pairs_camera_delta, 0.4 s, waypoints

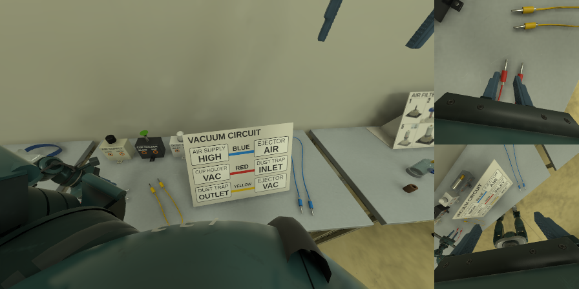R 234 -170 223, 0 70 72, 92 29 -28, 110. L -432 183 592, 41 53 75, 34 67 -66, 30. Base. Head 24 46. Camera 603, 0 -70 -72

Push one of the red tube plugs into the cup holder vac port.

R: position x=+0 y=+0 z=+0 | L: position x=+1 y=+24 z=+31 rotation rx=+0.0 ry=-1.5 rz=-1.4 | base forward=+0 left=+0 turn_left=+0.0 | head pan=+0.0 tilt=-0.1
